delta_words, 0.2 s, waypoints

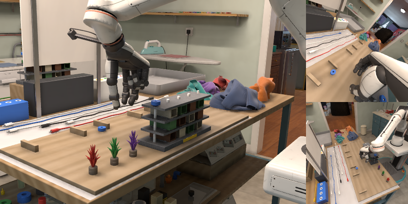R -88 250 1072, 0 100 0, 46 0 89, 44, tips 21 34 177, 34 99 178, 9 99 178, -14 57 94, -31 55 85. Base. Camera 1233, 1 23 97, 100 -3 0

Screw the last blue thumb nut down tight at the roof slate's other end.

R left 8 down 6 away 7 ccw 10 tipleft 1 open 1t501500500i500500500m501500500r500500500l500500500 B500500500
